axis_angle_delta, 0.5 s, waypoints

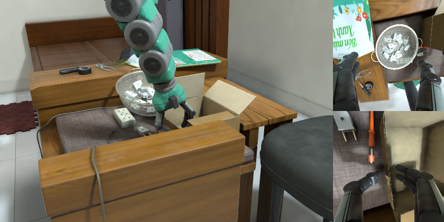R 722 -11 46, 26 17 -95, 95 14 28, 29, tips 0 -23 145, 12 23 146, -12 23 146. L 723 312 276, 0 0 -100, -7 -100 0, 126, tips 0 75 145, 12 -74 147, -12 -74 147. Camera 495 -823 449, 22 90 -38, 97 -25 -4

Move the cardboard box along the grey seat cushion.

right position: -0.1 0.0 -1.4; rotation: 0.17 -0.93 -0.31 0.3; gripper: 2.9; thumb: 0.0 0.0 0.1; index: 0.0 -0.1 0.0; middle: 0.0 -0.1 0.0
left position: 0.0 0.0 0.0
